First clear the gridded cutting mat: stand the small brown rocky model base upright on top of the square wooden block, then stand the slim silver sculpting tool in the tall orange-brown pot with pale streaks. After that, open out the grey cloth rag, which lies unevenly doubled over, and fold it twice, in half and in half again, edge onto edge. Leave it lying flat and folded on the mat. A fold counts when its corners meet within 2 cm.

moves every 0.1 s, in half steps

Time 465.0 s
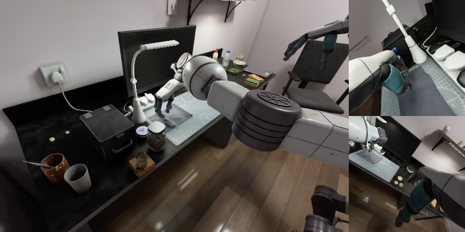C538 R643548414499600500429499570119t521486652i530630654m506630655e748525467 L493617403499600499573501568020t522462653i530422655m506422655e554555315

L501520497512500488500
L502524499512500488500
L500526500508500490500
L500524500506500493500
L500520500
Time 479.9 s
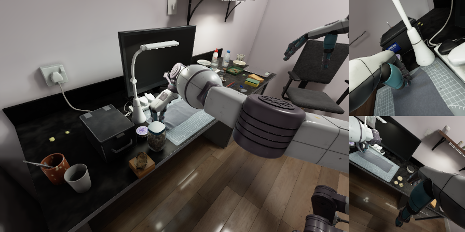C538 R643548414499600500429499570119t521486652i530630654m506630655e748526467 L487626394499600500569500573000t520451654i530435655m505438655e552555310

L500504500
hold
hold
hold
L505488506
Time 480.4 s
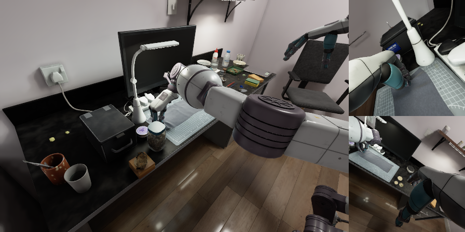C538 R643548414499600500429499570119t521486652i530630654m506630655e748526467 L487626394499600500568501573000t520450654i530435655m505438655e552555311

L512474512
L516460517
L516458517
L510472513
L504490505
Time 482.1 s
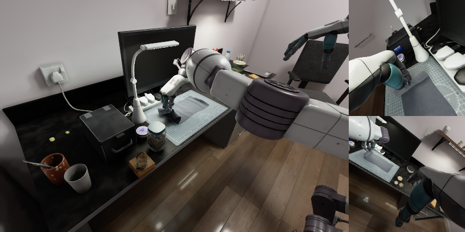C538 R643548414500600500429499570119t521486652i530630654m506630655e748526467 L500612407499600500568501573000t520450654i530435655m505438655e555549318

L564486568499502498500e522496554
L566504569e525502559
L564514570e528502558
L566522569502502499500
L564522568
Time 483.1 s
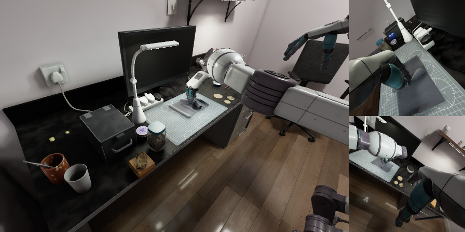C538 R643548414500600500429499570119t521486652i530630654m506630655e748525467 L532621441500600500570500572000t520450654i530435655m505438655e571554348

L536516536
L528512529
L524510524
L513506514
L504502505
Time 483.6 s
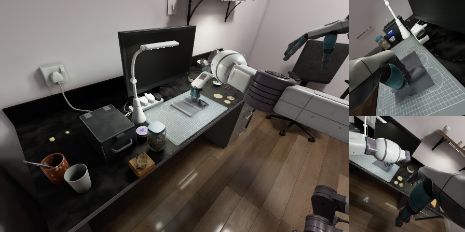C538 R643548414499600500429499570119t521486652i530630654m506630655e748526467 L538623447500600500570500572000t520450654i530435655m505438655e577557355

hold
hold
hold
L501506502t504474490
L501510502t503483493i500511495m501502497
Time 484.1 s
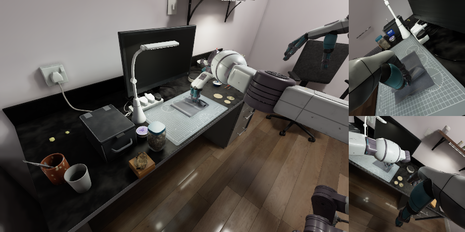C538 R643548414499600500429499570119t521486652i530630654m506630655e748526467 L539624448500600501570499572000t520450654i530434655m505438655e577557355

L504510505t502500498i500497498m501491499
L508506507t501512499i500488499m501483500
L516502515t501515501i499487500m501484501
L521500521i500489500m500490501
L526498528t500505500i500496500m500497500
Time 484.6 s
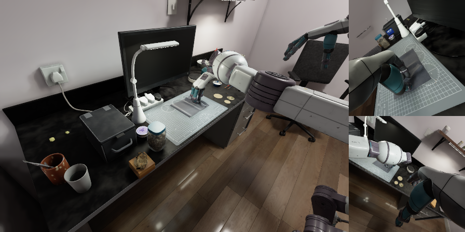C538 R643548414500600500429499570119t521486652i530630654m506630655e748526467 L542625451500600501570499572023t521463653i530421654m506420655e579558358

L529494531t500501500e529494531
L529474531m500501500
L524450524i500501500
L500440500
L472444471
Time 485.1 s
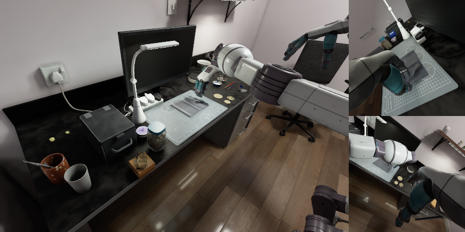C538 R643548414499600500429499570119t521486652i530630654m506630655e748525467 L546615455500600500570500572023t521464653i530421654m506421654e584554363

L450460452499500498500
R497500499 L448480449e459480453
L459492457e467486460
L472494471e478488470
L486496484e488496483
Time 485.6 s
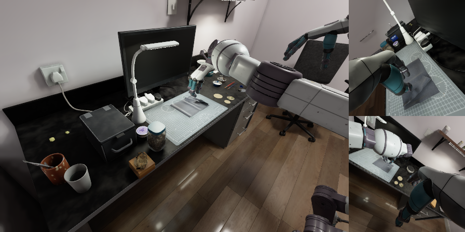C538 R643548414499600500429499570119t521486652i530630654m506630655e748526467 L536610445501600500570499572022t521464653i530421654m506421655e575549353

hold
hold
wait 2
L500500500
L500506500504502498500
L504514498506502495500
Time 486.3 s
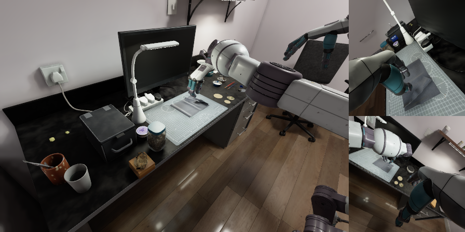C538 R643548414499600500429499570119t521486652i530630654m506630655e748526467 L535611445501600501570499571022t521464653i530421654m506421655e574549352

L508524494512504488500
L516534493518506481500
L516538491520506480500
L515538493519504483500
L511536500512504488500
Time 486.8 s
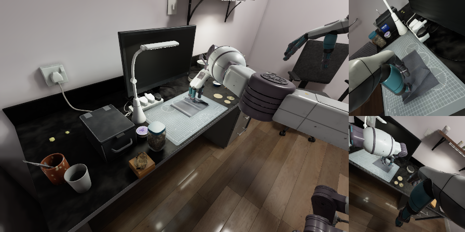C538 R643548414499600500429499570119t521486652i530630654m506630655e748526467 L539619444514598514572480567022t521464653i530421654m506421655e566555341

L509532505
L509524511498502501500e508506512
L513512518495504504500e516498526
L516502521494506507500e519494527
L517500523494506507500e520496530
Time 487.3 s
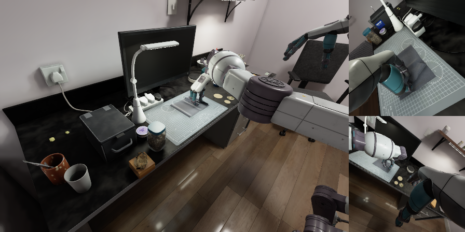C538 R643548414499600500429499570119t521486652i530630654m506630655e748526467 L543624447515598513574480564022t521464653i530421654m506421655e568557344

L515500524494506507500e522498534
L516504526494506507500e523498531
L513502518496504506500
hold
hold
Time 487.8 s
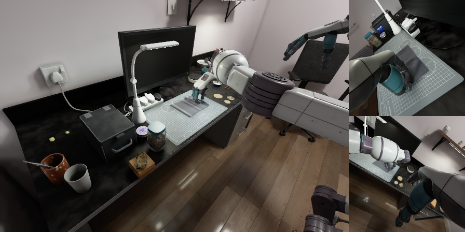C538 R643548414500600500429499570119t521486652i530630654m506630655e748526467 L546625451510599509577486562022t521464653i530421654m506421655e573557350

hold
hold
L501502502
hold
L499500503498502501500
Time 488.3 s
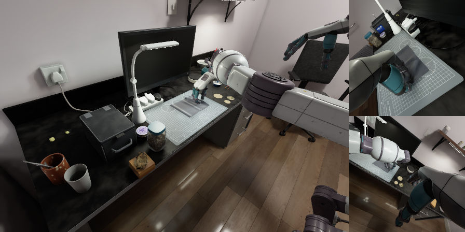C538 R643548414499600500429499570119t521486652i530630654m506630655e748526467 L546625451510599509577486562022t521464653i530421654m506421655e573557351

L497502503497504503500
L497502508495504504500
L496502511494504505500
L493502514494506507500
L490502518496506506500
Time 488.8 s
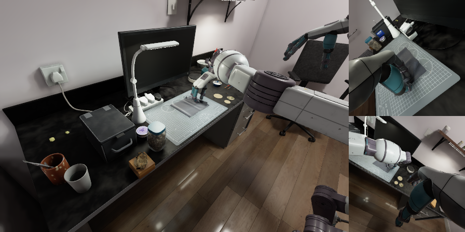C538 R643548414500600500429499570119t521486652i530630654m506630655e748526467 L544625454506600504581493559022t521464653i530421654m506421655e576557354

L489502520498506505500
L488502523496506506500
L487502525498506505500
L488502527499506503500
L486500526501506502500
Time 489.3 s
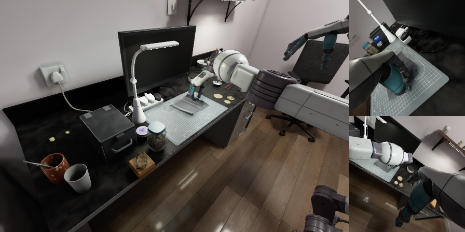C538 R643548414500600500429499570119t521486652i530630654m506630655e748526467 L541626460504600501584496554022t521464653i530421654m506421655e582558361

L486500526501506502500
L486498528501506502500
L486496528501508502500
L490482526
L490460518
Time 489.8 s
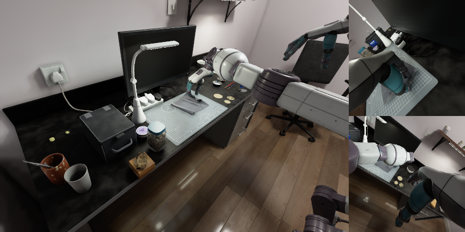C538 R643548414500600500429499570119t521486652i530630654m506630655e748526467 L538624467504600501586496550022t521464653i530421654m506421655e590560369

L492448493501496502500
L489452452499486503500
L485464423497480503500
L484472415497478503500
L487476427498482501500
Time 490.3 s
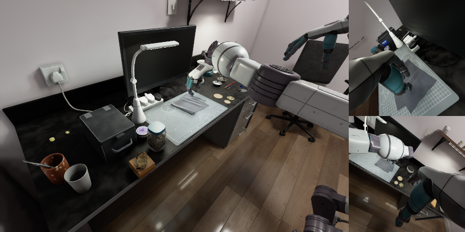C538 R643548414499600500429499570119t521486652i530630654m506630655e748526467 L534613455500600501580499560022t521464653i530421654m506421655e580553359

L491484447497486499500e468482458
L496490467497492499500e483488481
L501496487497496499500
R501502502
L500502500
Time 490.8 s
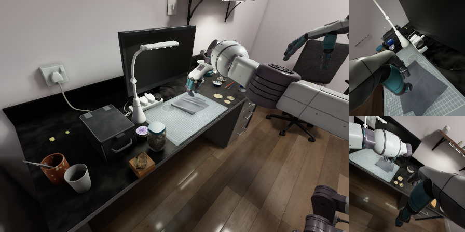C538 R643548414499600500429499570119t521486652i530630654m506630655e748526467 L533611447500600500576500565022t521464653i530421654m506421655e575551353

hold
L504508498
L512524497500498500500
R500500500 L521542497500496500500
L527554497500494500500
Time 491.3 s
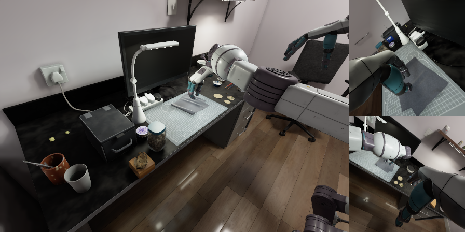C538 R643548414499600500429499570119t521486652i530630654m506630655e748526467 L536617446500600500575500567022t521464653i530421654m506421655e574553352

L523552496
L514540496e498516501
L505528498
L503518497500502500500
L502512495500504500500
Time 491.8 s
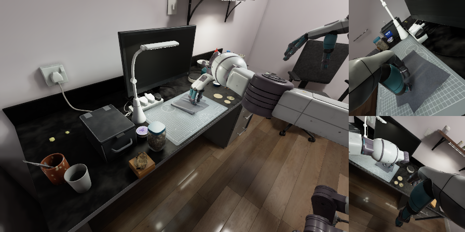C538 R643548414499600500429499570119t521486652i530630654m506630655e748526467 L539625445500600500574500567022t521464653i530421654m506421655e574558352

L502504490500506500500
L504500489500508500500
L502498490500508500500
L502500490499508498500
L502500490499508498500
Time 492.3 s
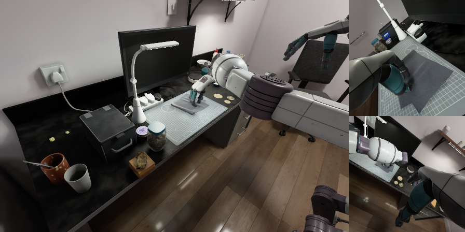C538 R643548414499600500429499570119t521486652i530630654m506630655e748526467 L540626443500600500579500562022t521464653i530421654m506421655e570558348

L502500490500508500500
L501500488500506500500
L500500489500506500500
L500500491500508500500
L500500491500508500500
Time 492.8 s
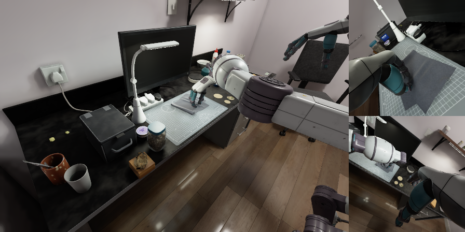C538 R643548414499600500429499570119t521486652i530630654m506630655e748526467 L540626440500600500583501556022t521464653i530421654m506421655e567557343

L501500488499508498500
L501500488499508498500
L502500490500506500500
L501500493500504500500
hold
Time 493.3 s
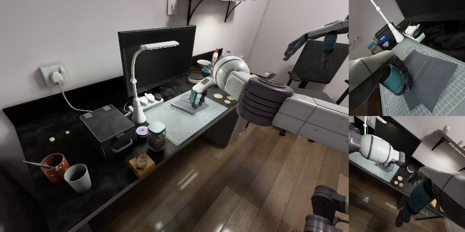C538 R643548414499600500429499570119t521486652i530630654m506630655e748526467 L540626438500600499586500551022t521464653i530421654m506421655e565557339

hold
L500500500
hold
L500502500
L500502500502502499500
L499502498
L500502496
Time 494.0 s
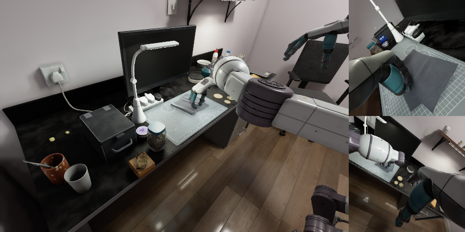C538 R643548414499600500429499570119t521486652i530630654m506630655e748526467 L540626437500600500586500551022t521464653i530421654m506421655e564557338

L501502493500502500500e496492491
L500500489500504500500
L499498487500506500500
L500500485
L499500487500504500500
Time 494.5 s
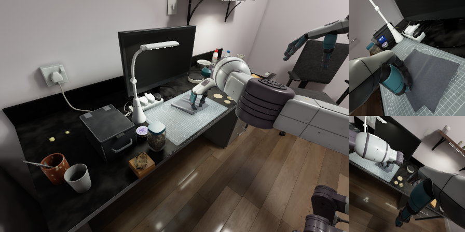C538 R643548414499600500429499570119t521486652i530630654m506630655e748526467 L540626434500600500588500548022t521464653i530421654m506421655e562555335

L499500492
L500500496500502500500
L501500497
hold
hold
hold
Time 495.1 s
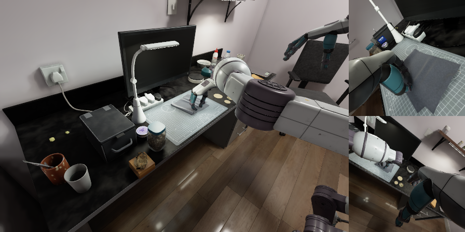C538 R643548414499600500429499570119t521486652i530630654m506630655e748526467 L540626434500600500588500547022t521464653i530421654m506421655e562555333

L499500498500502500500
L498500495
L498500490500504500500
L499500487500504500500
L499500487500506500500
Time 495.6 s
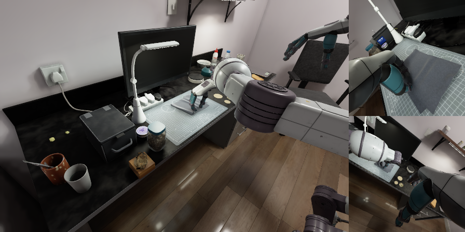C538 R643548414499600500429499570119t521486652i530630654m506630655e748526467 L540626432500600500590500544022t521464653i530421654m506421655e560555331

L498500486500506500500
L497500484500506500500
L498500486500506500500
L498500486
L499500487500504500500
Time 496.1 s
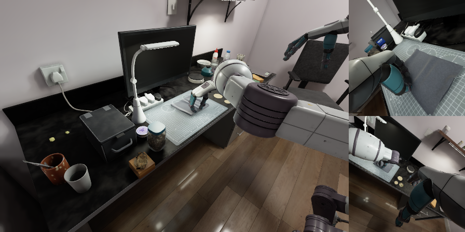C538 R643548414499600500429499570119t521486652i530630654m506630655e748526467 L539626428500600500592500540022t521464653i530421654m506421655e558555326

L499500492
hold
R500500500
hold
L500498500
L500482500
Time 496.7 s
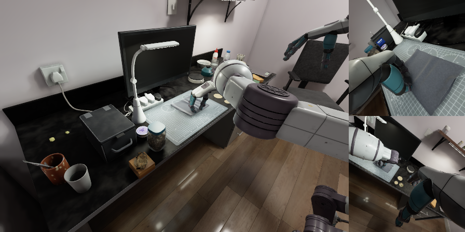C538 R643548414499600500429499570119t521486652i530630654m506630655e748526467 L539625427500600500592500539022t521464653i530421654m506421655e557555324

L496464502e502474499
L479460498500490500500
L461468496500480500500
L441482496499470498500
L429492497498466501500
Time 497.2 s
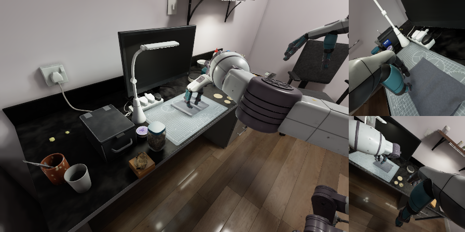C538 R643548414499600501429499570119t521486652i530630654m506630655e748526467 L530618426501600500585499553022t521464653i530421654m506421655e559551327

L430498496498466501500
L439496497498468501500
L453496497501476502500
L468498497501484502500
L483500497499492503500
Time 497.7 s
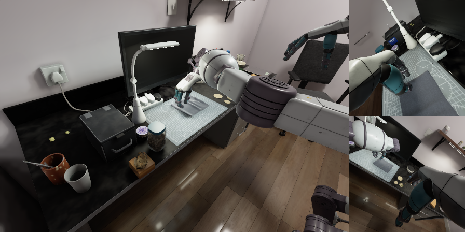C538 R643548414499600501429499570119t521486652i530630654m506630655e748526467 L517617426501600500571499571022t521464653i530421654m506421655e562554334

hold
hold
L500500500
L498502501
L496516502e502500499
L496530502502500499500
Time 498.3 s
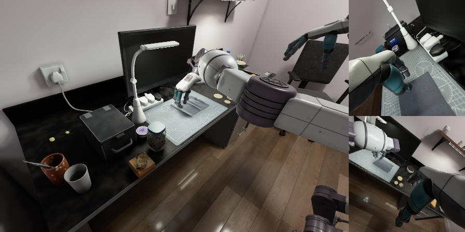C538 R643548414499600500429499570119t521486652i530630654m506630655e748526467 L516618426500600500571500571022t521464653i530421654m506421655e563554335

L496538500
L496538500
L498528501
L500520500
hold
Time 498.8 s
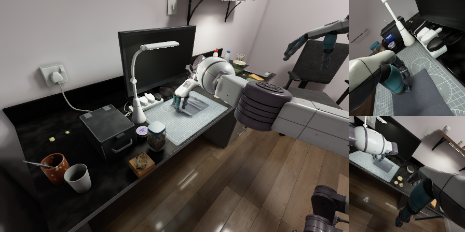C538 R643548414499600500429499570119t521486652i530630654m506630655e748526467 L516626426500600500571500571022t521464653i530421654m506421655e563558335

L500504500
hold
L500504500t500499500
Lt500498500i500501500m500502500
Lt500495500i500504500m500505500
Lt500495500m500505500
Lt500494500i500504500m500505500
